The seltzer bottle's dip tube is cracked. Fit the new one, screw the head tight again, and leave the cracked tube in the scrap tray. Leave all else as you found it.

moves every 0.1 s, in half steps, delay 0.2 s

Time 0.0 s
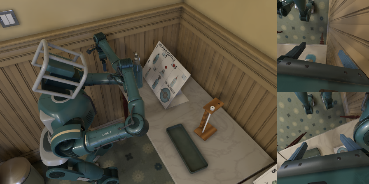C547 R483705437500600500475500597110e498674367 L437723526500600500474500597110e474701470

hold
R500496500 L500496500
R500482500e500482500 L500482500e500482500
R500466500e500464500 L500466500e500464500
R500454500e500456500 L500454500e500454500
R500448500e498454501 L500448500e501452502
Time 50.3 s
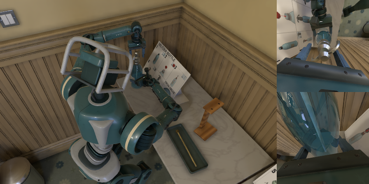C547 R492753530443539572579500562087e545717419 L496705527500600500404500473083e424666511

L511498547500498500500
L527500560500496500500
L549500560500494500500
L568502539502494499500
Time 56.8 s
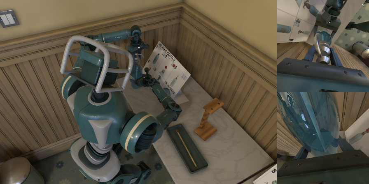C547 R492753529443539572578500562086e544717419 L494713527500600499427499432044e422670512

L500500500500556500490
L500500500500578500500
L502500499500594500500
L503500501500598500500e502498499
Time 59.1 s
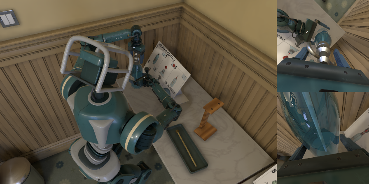C547 R492753529443539572579500562110e546716418 L494712527499600500421500562085e422671512

R542472444 L500440500
R549466434 L499426498e510452487
R549464434e566464440 L499420498e509440481
R541470446e548472450 L499432498e508450484
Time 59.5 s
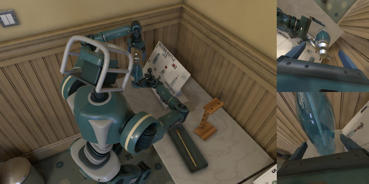C547 R500748520443540572579500562110e559711409 L494701527500600500421500561110e424664511

R528480463e530484464 L500456500e505462487
R513490479e516494480 L501478502
R505496491e505498491 L501490502
Re501500497 L501496502
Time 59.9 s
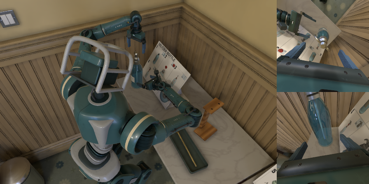C547 R508742509443539572579500562110e567706401 L494689526500600500421500561110e425656508

hold
hold
hold
hold
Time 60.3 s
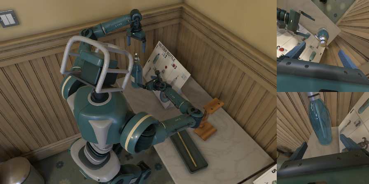C547 R508742509443539572578500562110e567706401 L494688527500600500421500561110e426656508

hold
hold
hold
hold
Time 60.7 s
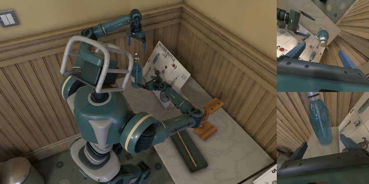C547 R508742509443539572578500562110e567706401 L494688527500600500421500561110e426656508

hold
hold
hold
hold
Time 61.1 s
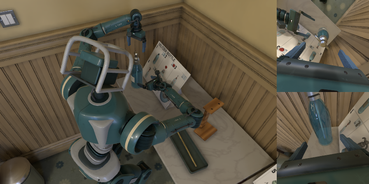C547 R508742509443539572578500562110e567706401 L494688526500600500421500561110e426656508

done
